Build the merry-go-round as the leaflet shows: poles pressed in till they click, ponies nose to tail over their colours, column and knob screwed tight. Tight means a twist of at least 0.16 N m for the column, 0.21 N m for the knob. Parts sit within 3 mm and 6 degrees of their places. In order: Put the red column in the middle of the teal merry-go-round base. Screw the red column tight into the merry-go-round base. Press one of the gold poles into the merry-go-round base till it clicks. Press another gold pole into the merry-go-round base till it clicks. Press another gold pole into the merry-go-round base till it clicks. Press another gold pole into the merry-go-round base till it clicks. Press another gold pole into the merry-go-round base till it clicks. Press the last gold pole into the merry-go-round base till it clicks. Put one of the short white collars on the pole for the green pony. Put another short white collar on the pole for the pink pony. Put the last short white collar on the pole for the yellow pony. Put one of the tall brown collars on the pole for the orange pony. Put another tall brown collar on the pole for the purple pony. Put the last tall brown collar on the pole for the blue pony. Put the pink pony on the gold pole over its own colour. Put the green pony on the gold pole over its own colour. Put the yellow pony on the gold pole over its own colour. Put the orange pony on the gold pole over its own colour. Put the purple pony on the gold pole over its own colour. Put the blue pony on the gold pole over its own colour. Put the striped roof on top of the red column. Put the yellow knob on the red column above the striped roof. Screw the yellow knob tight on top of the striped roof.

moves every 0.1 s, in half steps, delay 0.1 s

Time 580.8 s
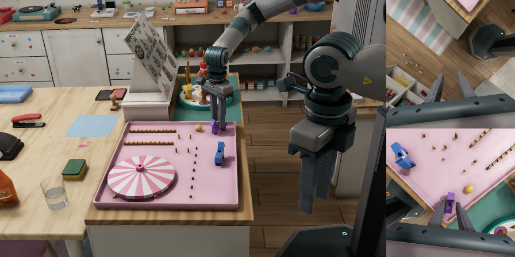C529 R520685590500600500440500580034e563596660 L554614392500600500570500571042e629555352

hold
hold
hold
R501498501500500500466
hold
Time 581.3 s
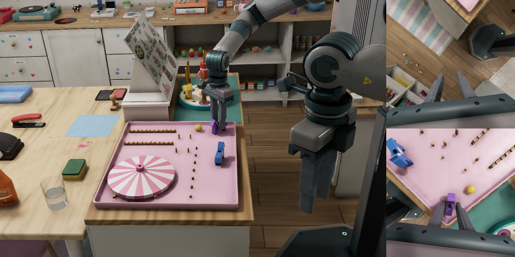C529 R520687590500600500440500580034e564598660 L555614392500600500570500571042e629555352

hold
hold
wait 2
R503474500
R504444502
R504406502500498500500
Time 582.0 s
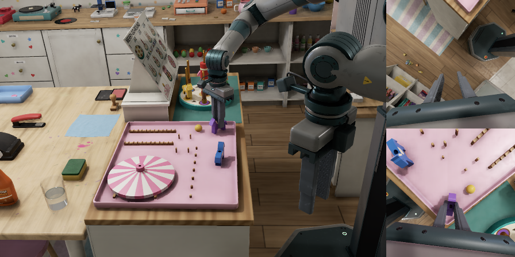C529 R520685590500600500440500580020e564597660 L554614392500600500570500571042e629555352

R503380506500492500500e488440522
R494370517500468500500e488430525
R488374534501442499500
R483396552501414499500
R481420567501396499500
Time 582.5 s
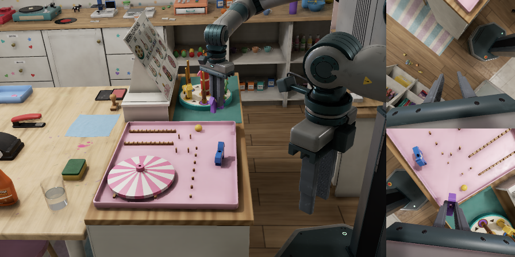C529 R519662593499600500425499567020e563586665 L555614392500600500570500571042e629555352

R478436576500388500500
R475444581500384500500
R473446583500382500500
R473448583500380500500
R473448583501380499500
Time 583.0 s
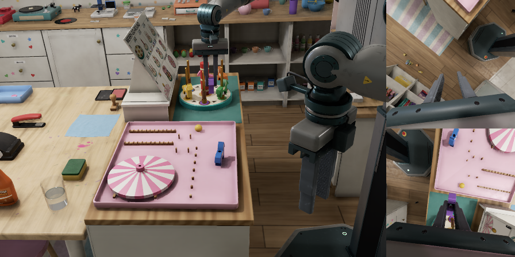C529 R514650609499600500400499494020e568573672 L555614392500600500570500571042e629555352

R475450581501380499500
R476456586501382499500
R477468587500382500500
R473482591501382501500
R472494590501384501500
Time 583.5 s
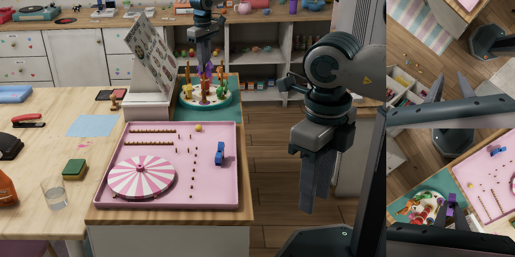C529 R508641626500600500437500422020e575565677 L554614392500600500570500571042e629555352

R475500578501400501500
R482502563500422500500
R490500539500450500500
hold
R501498507501490501500
